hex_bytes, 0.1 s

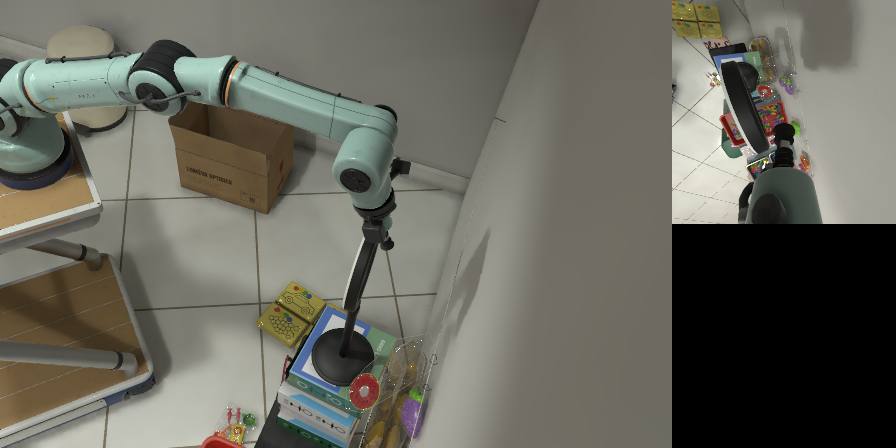R 172 943 662, 32 94 -10, 89 -34 -29, 40. Camera 2125, 7 80 60, 100 -9 0

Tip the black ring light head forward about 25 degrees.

8007F781F800800800000
